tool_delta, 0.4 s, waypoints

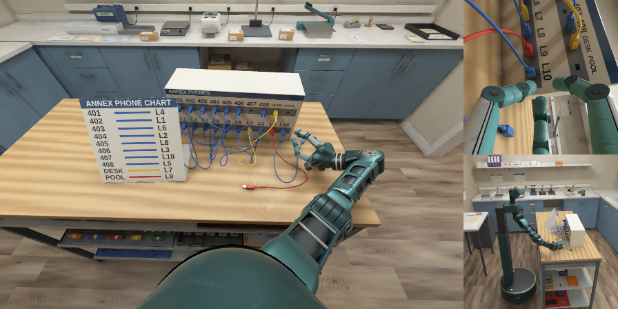R 254 492 501, -58 -1 82, 52 -78 36, 23, tips 0 -16 153, 24 14 152, -14 8 152. Base. Head 0 50. Camera 573, 0 77 64, 100 0 0

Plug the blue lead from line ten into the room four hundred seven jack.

R561575500500500500501t500500500i500500500m500500500 B500500500
